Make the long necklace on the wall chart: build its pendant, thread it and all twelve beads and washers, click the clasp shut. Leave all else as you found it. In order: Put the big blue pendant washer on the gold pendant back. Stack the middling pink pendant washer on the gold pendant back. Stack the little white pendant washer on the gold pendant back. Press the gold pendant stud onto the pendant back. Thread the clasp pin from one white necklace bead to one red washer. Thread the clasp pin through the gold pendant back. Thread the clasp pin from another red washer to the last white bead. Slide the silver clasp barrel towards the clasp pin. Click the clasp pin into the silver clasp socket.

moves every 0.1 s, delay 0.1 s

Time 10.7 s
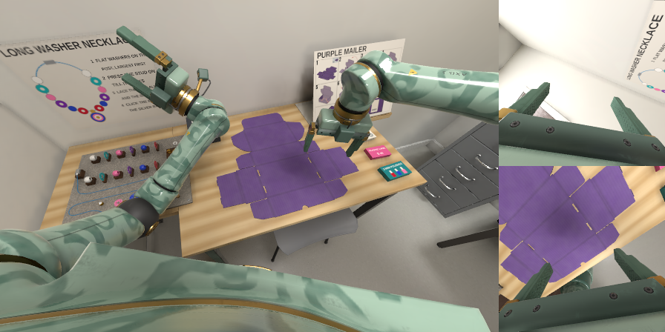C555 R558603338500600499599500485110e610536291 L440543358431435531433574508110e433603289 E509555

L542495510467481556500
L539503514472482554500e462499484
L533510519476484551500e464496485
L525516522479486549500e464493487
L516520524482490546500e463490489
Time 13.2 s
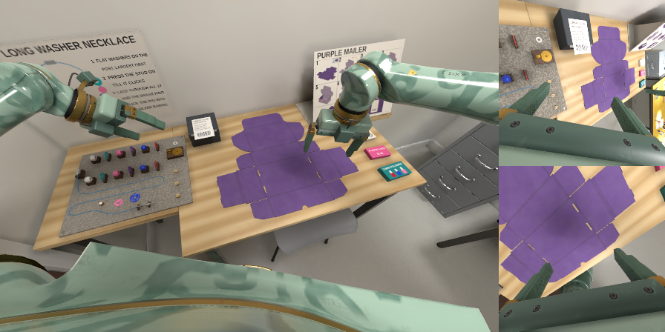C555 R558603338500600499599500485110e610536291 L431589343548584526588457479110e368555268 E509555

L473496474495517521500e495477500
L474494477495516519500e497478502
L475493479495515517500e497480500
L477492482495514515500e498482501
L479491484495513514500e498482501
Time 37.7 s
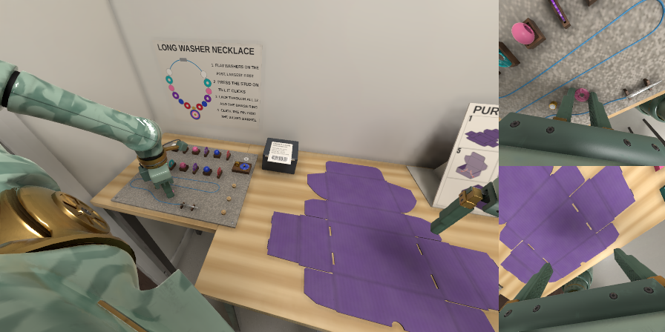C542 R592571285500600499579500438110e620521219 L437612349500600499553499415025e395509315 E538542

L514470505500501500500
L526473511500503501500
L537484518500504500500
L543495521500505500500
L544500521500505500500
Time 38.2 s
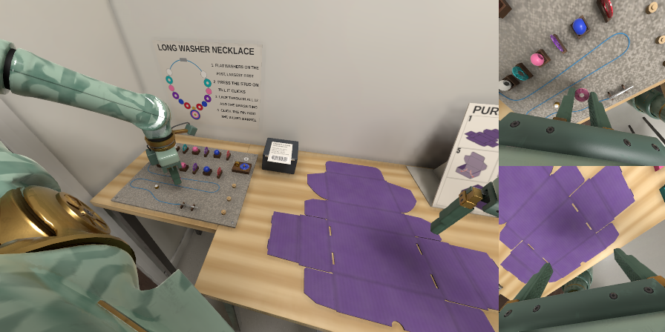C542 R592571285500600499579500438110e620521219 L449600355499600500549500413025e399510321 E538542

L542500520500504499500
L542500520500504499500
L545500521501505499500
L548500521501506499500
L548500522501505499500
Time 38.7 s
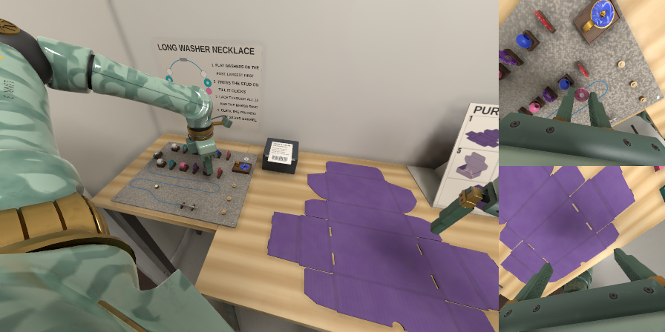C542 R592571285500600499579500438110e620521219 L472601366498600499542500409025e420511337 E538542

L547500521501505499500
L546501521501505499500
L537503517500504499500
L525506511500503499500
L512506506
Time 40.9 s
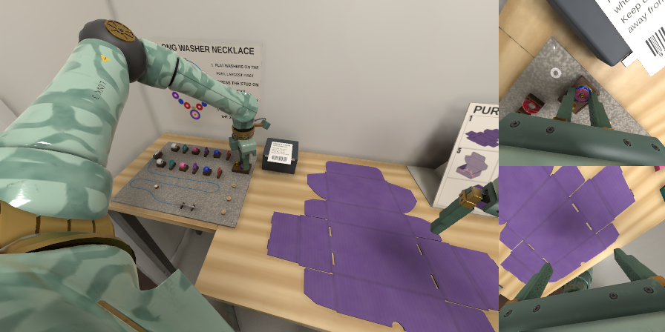C542 R592571285500600499579500438110e620521219 L496608377500600500533500406025e444515345 E538542

L500500499500500500510
L499500499500500500509
hold
L500499500
L500497500
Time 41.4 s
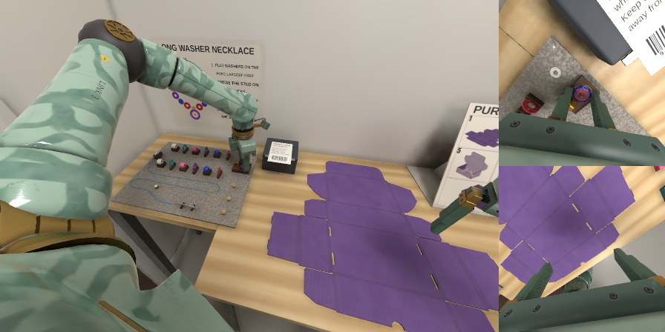C542 R592571285500600499579500438110e620521219 L496608377500600500533500406034e444515345 E538542

L500487501
L500477505500501500496
L502479520500505500500
L504488534500509500500
L503499533500509501500
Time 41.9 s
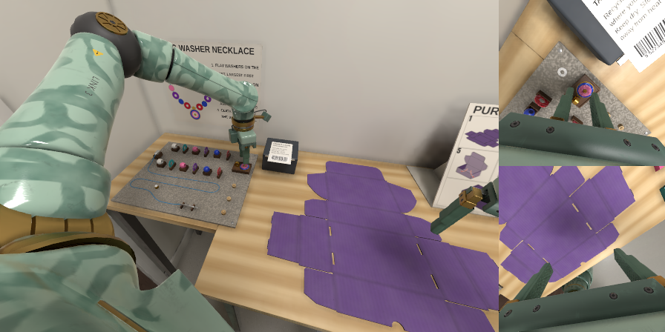C542 R592571286500600500579500438110e620521219 L497601383500600500529500404030e446514346 E538542

L502505523500506501500
L501504511
hold
hold
hold
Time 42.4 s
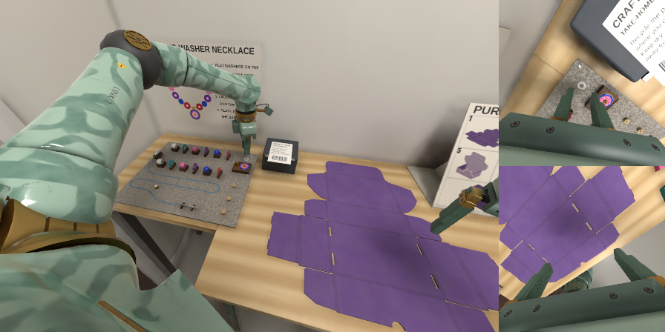C542 R592571285500600499579500438110e620521219 L497602392499600500521500402030e449518347 E538542

L500510500
L500520500
L500523500
L499519500
L499512500
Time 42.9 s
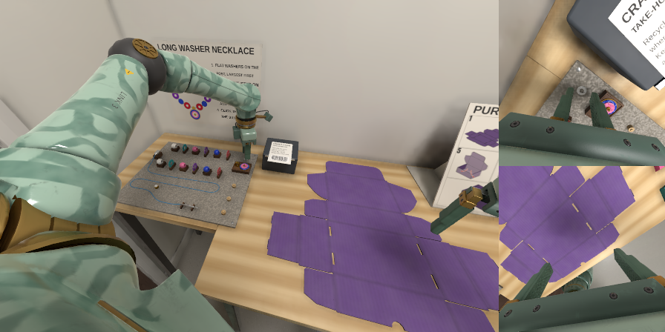C542 R592571285500600499579500438110e620521219 L498610392499600500522500402030e451522348 E538542

L499506499
hold
L500500499
hold
L500500500500500500483
hold
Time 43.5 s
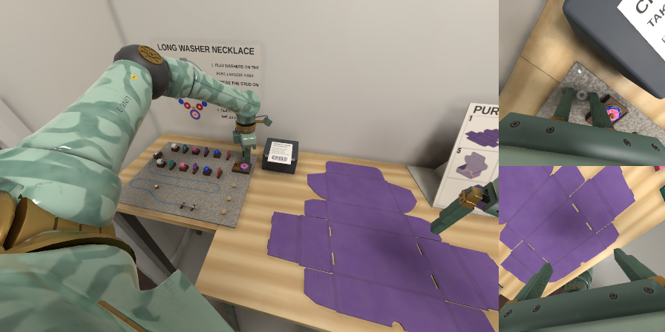C542 R592571285500600499579500438110e620521219 L497612392499600500522500402030e451523348 E538542

hold
hold
hold
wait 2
L500491499
L500481498
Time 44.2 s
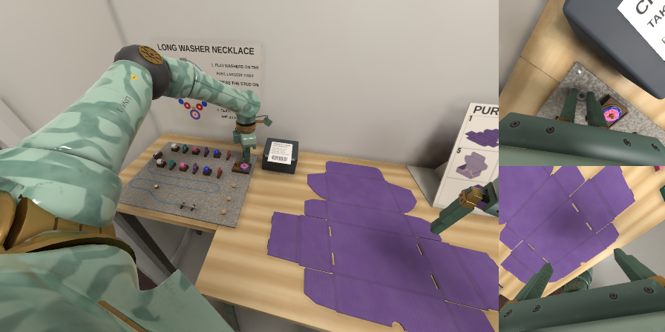C542 R592571285500600499579500438110e620521219 L497612392499600500522500402018e451523348 E538542

L499472492
L498471483
L497480473
L496493468
L497503474
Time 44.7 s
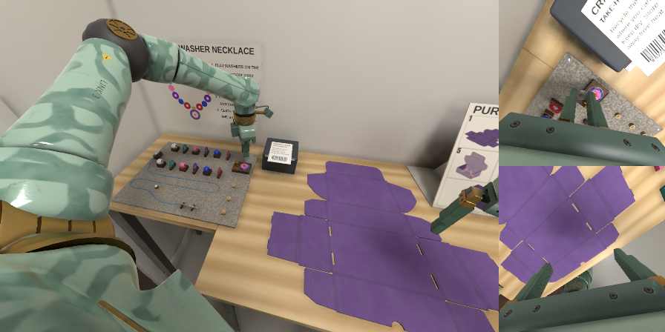C542 R592571285500600499579500438110e620521219 L497601384499600501522501402018e445514346 E538542

L498507483
L499505492
hold
hold
hold
L500505499
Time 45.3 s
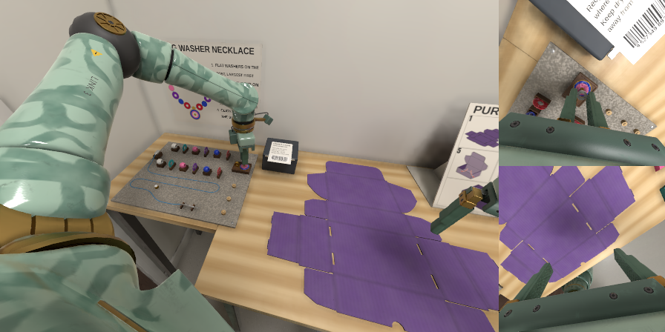C542 R592571285500600499579500438110e620521219 L496603377499600500522500402018e443512344 E538542

L500510499500501499500
L500512499
L500510499
L500506500
hold
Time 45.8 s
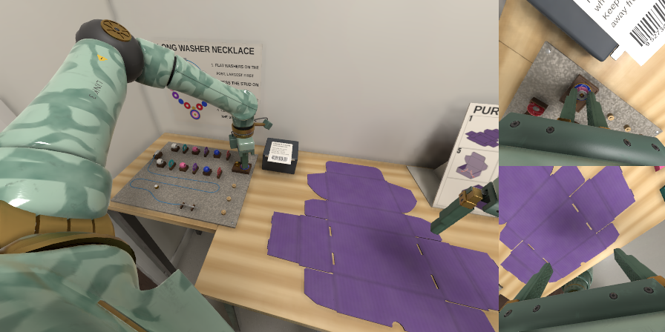C542 R592571285500600499579500438110e620521219 L496608377500600500521500402018e443515345 E538542

hold
hold
L500499499500500500510
L500499499500500500509
hold
hold
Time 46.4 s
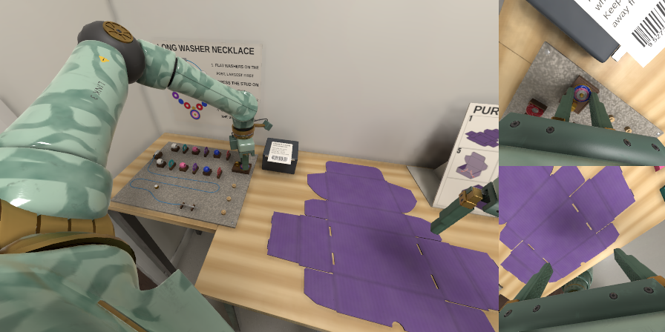C542 R592571285500600499579500438110e620521219 L496608377500600500521500402027e443515345 E538542

L499494500
L498483499
L492478497500497500497e486492495
L481483493500493500500
L468491491500489500500
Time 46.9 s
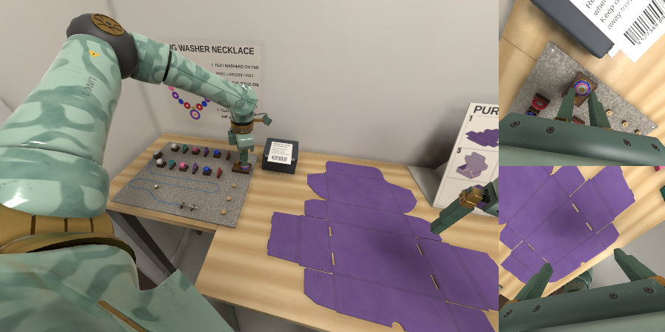C542 R592571285500600499579500438110e620521219 L494601377500600500524500403024e437512343 E538542

L458496488500485501500
L452499485500483501500
L450500484500483500500
L450500485499483500500
L451500486499483501500
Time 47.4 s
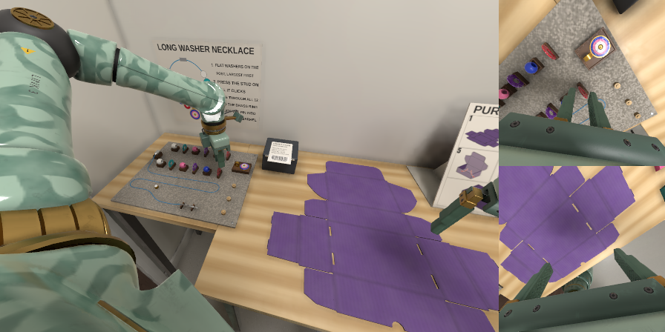C542 R592571285500600499579500438110e620521219 L473600370500600501547501412024e418512336 E538542

L452501485500483501500e459511473
L453501484500484501500e468498471
L453500484499484501500e479481470
L450500484499483501500e487471469
L450500485499482501500
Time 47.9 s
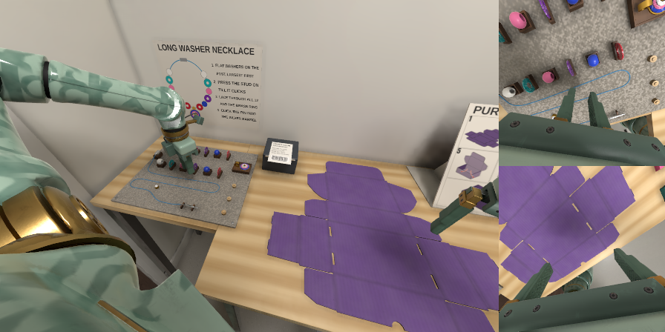C542 R592572285500600499579500438110e620521219 L447600362501600500573499432024e397510318 E538542

L450500485499483501500
L456501486500485501500
L470503491500490501500
L484504495500495501500
L494503498500498501500
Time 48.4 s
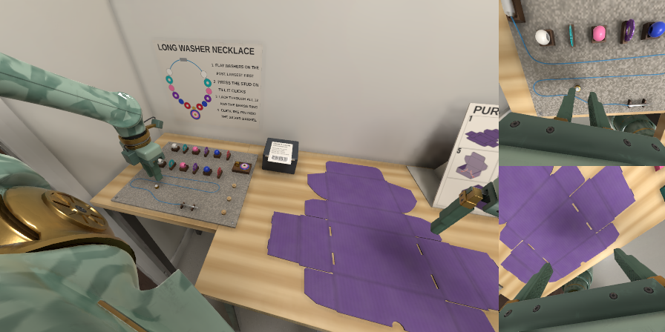C542 R592571285500600500579500438110e620521219 L426602356500600500588500452024e394502308 E538542

L498501499
hold
hold
L500509500
L500519500
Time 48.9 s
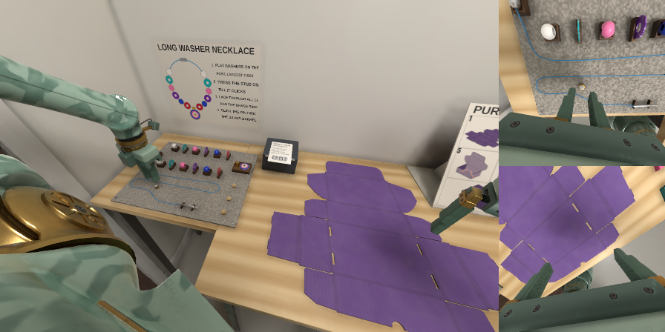C542 R592571285500600500579500438110e620521219 L425604355500600500588500453024e394502309 E538542

L500522500
L499519499
L499512499
L500505499
hold
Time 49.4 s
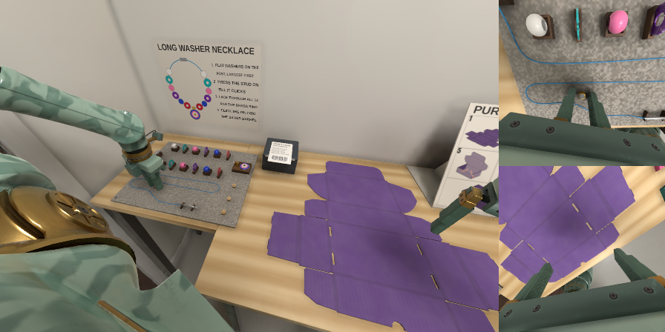C542 R592571285500600499579500438110e620521219 L425612355500600500588500453024e394507312 E538542

L500500500
hold
hold
L500500499500500500476
hold
hold
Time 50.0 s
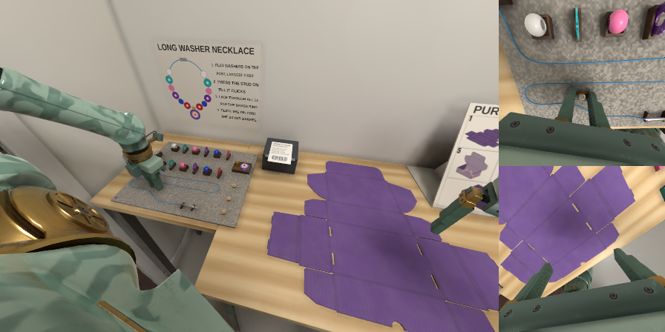C542 R592571285500600499579500438110e620521219 L425612355499600500588500453012e394507312 E538542

hold
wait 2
L500486500
L502474501
L512471503500502499500
L524476506499505499500
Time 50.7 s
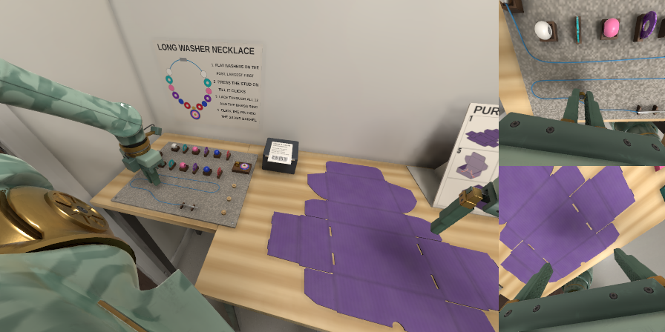C542 R592571285500600499579500438110e620521219 L427604356500600500588500452012e394503310 E538542

L533486510499510500500
L540495513500514500500
L545500514500515500500
L548500515501515500500e508535531
L547500515501514500500e510536530
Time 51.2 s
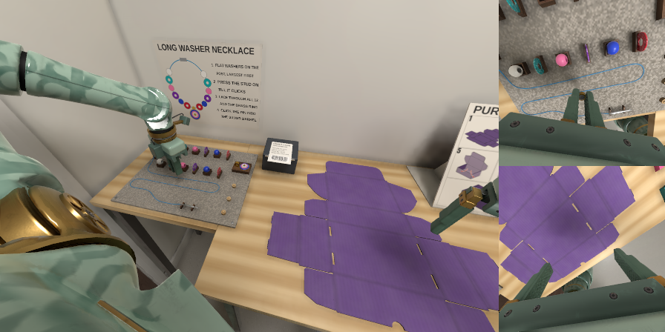C542 R592571285500600499579500438110e620521219 L448600362499600499574500433012e398513322 E538542

L543500514501513499500e519521528
L542500513500513499500e533497527
L548499514500514499500
L552500515501515499500
L553500516501516498500
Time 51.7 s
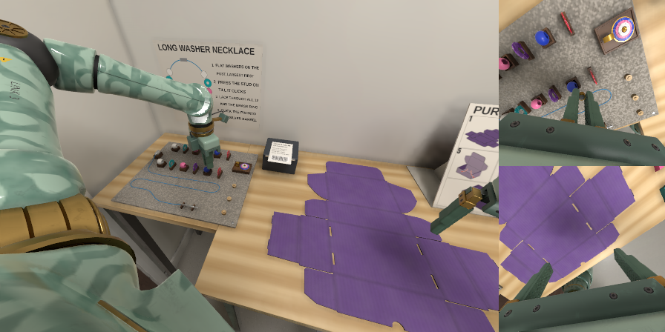C542 R592572285500600499579500438110e620521219 L472601370498600499555500417012e418513337 E538542

L552500515500516498500
L551500515500515499500
L543502512501512499500
L528505508501508499500
L513505504501504499500
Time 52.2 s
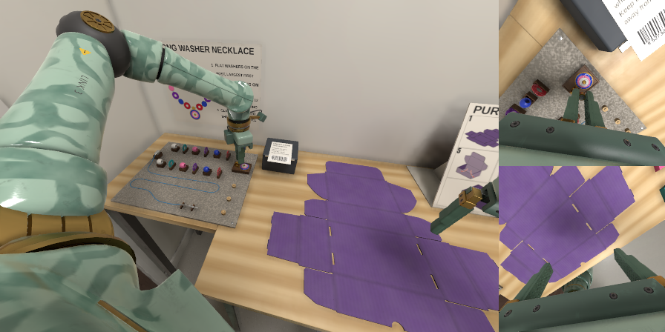C542 R592572285500600499579500438110e619521219 L495602377499600499535500406012e441513344 E538542

L504503501501502499500
L501500500
hold
hold
L500507500
L500513500
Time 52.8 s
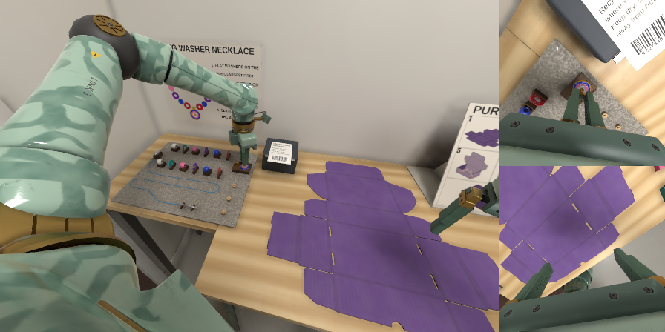C542 R592572285500600499579500438110e620521219 L496603377500600500533500406012e442514345 E538542

L500510500
L500503500
hold
hold
hold
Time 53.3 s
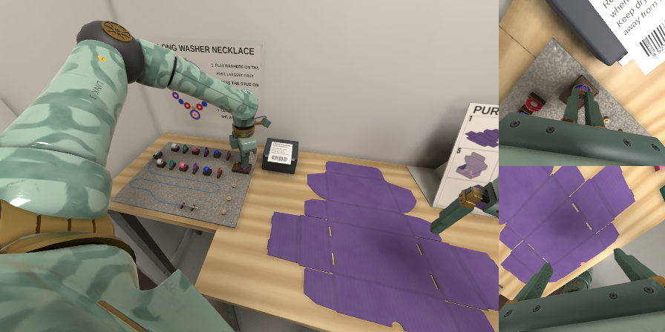C542 R592572285500600499579500438110e620521219 L496607378500600500533500406012e443515345 E538542

L500502500
L499504500
L499506499
L499508499
hold
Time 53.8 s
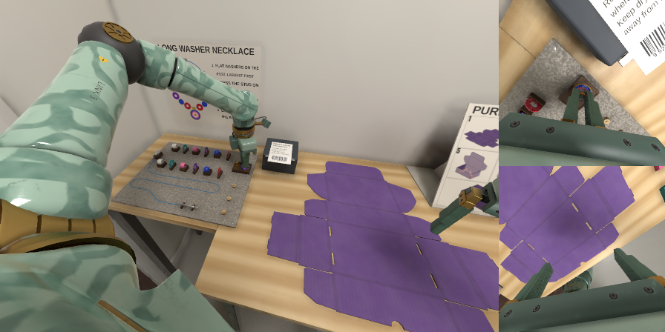C542 R592572286500600500579500438110e620521219 L496607378500600501533501406012e443515346 E538542

hold
L499503500
L499500500
L499499500
hold
hold
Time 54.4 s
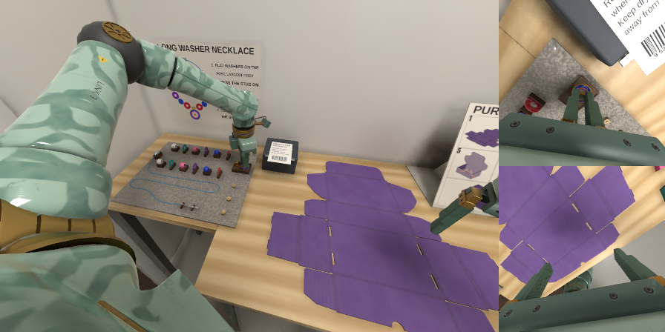C542 R592572285500600499579500438110e620521219 L496607378500600500533500406012e443515345 E538542

hold
L500499499500500500512
hold
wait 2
L500498500
L499489499
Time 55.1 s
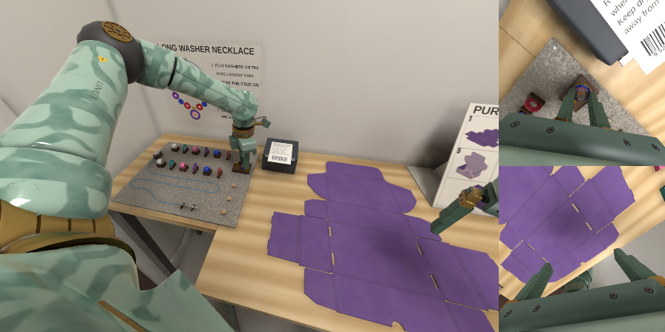C542 R592572285500600499579500438110e620521219 L496607377500600500533500406024e443515345 E538542

L496480496500500500496
L488481489500504502500
L480488481500508505500
L471495474499510507500e478495493
L465498469499512508500
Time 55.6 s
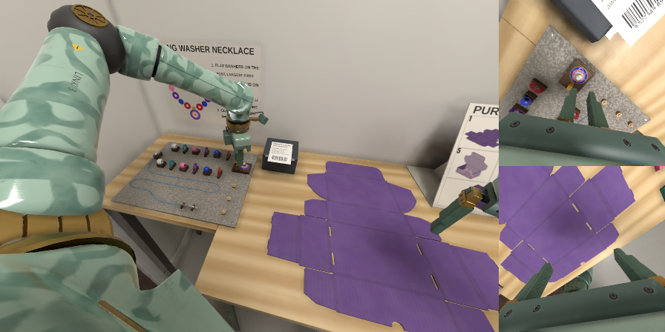C542 R592572285500600499579500438110e620521219 L488600370494600500524502403020e435510342 E538542

L462499466499513509500
L462499465499513510500
L462499465499513510500
L461499465499513509500
L461499465499513509500e473503487
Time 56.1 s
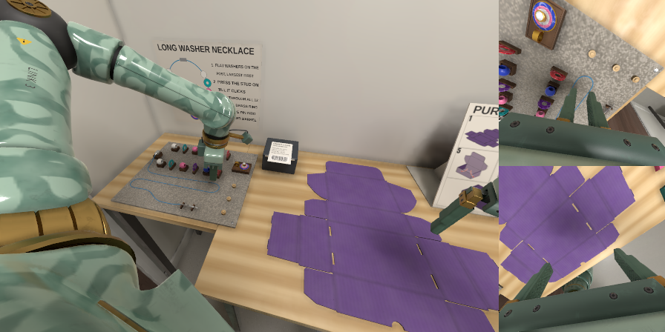C542 R592572285500600499579500438110e620521219 L469599352479598503500503400020e420508336 E538542

L462499465499513509500
L465499468499513509500
L469500473499512509500
L479506481499507506500
L488512490500503503500
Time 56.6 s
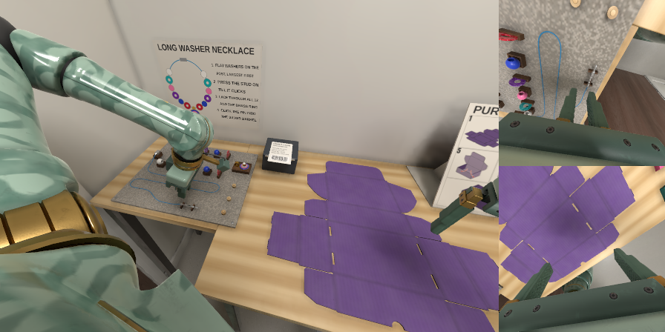C542 R592571285500600500579500438110e620521219 L453600337468594507479500402020e409509330 E538542

L495509496
L498503498
hold
hold
L500507500
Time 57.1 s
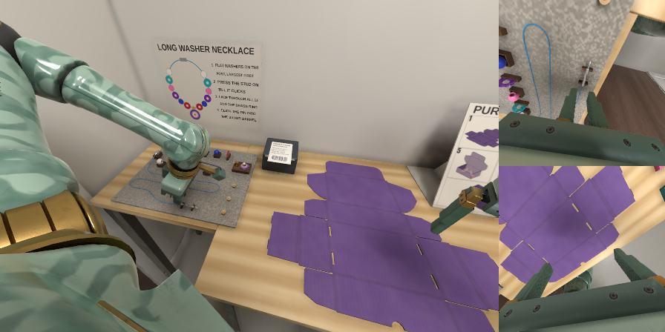C542 R592571285500600499579500438110e620521219 L451602336467594508478500402020e409511330 E538542

L500515500e502512507
L499518500e503515508
L499516499500500500500e503512507
L500509499e502507504
hold
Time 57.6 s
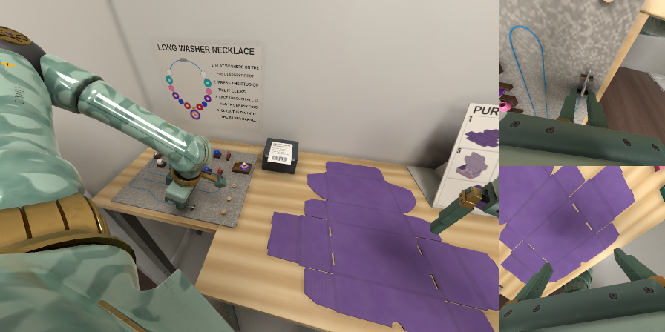C542 R592572285500600499579500438110e620521219 L451610336466594507478500402019e411516334 E538542

hold
hold
L499500499500500500480
hold
L500500500
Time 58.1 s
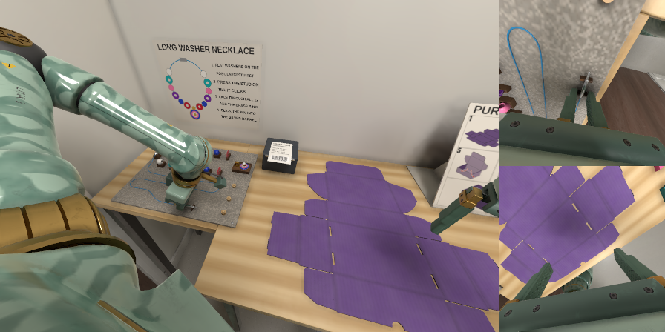C542 R592571285500600499579500438110e620521219 L451610336466594508478500403004e411516334 E538542

hold
hold
hold
L497489501
L492479504
L478480511e478485476
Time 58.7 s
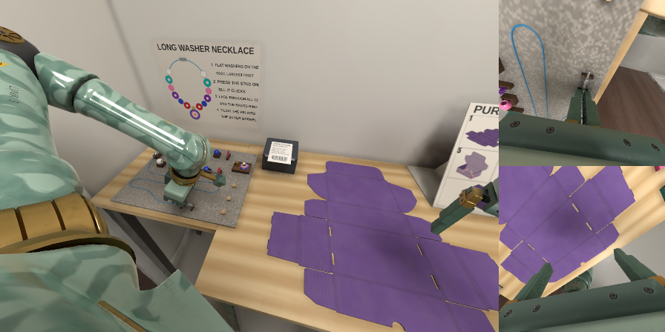C542 R592571285500600499579500438110e620521219 L450606337467594507478500403005e407514330 E538542

L463488517e475483470
L454492521
L451493523
L451492523
L452492523
